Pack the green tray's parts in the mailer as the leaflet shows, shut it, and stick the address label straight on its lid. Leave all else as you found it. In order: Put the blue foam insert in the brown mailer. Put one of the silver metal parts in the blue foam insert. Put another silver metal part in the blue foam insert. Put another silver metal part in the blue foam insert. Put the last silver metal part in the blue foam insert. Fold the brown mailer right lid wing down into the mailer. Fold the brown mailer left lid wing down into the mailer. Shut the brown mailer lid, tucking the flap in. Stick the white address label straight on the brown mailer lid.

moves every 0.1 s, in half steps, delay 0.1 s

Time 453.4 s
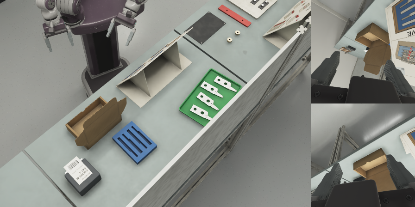C561 R401828510514594471593498538094e408735582 L466830523461561431591518464094e489738602

hold
R500494500 L500494500
R500482500e500482500 L500482500e500482500
R502466502e500464500 L500466502e500466498
R502452502e500456502 L502452502e500456502
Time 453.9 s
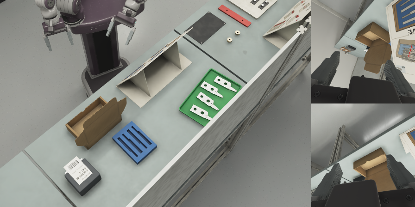C561 R401825510514594471593498538094e408734583 L466828523461561431591518464094e488737603

R500444500e502458506 L502446500e500454510
R500452500e500458502 L502452500e500456504
R500456500e500458500 L500456500e500456500
R502458500e500458500 L500456500e500458500
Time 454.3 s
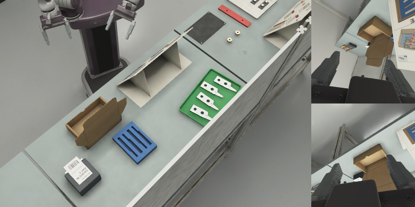C561 R401815510515594471593497538094e408725583 L466817523461561431591518464094e488727604

R502458500e500458500 L500458500e500458500
R500464500e498458496 L502466500e500462492
R500478500e498464490 L502478502e500470486
Le500486492
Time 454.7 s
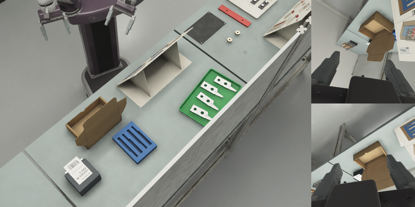C561 R401806510514594471593498538094e408715583 L466809523461561431591518463094e488718603

hold
L500500500
hold
hold
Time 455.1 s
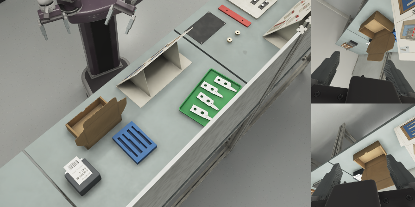C561 R401806510514594471593498538094e408713582 L466809523461561431591518464094e489716602

B502498502
B508492508
B517484517
B526476527
